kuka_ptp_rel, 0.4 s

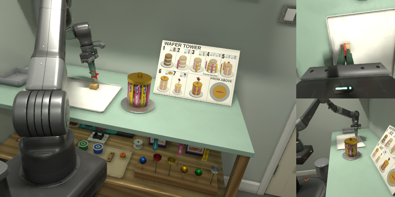R joints -35 58 58 -13 70 118, 639 271 91, 4 -22 -97, -98 -20 0, 5. Torso joints 430. Base. Camera -304 -429 561, 82 33 -46, 41 -91 9

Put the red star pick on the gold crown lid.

PTP_REL {A1 -0.08, A2 -2.24, A3 -0.66, A4 0.14, A5 2.73, A6 -1.31}
GRIP(0.3)
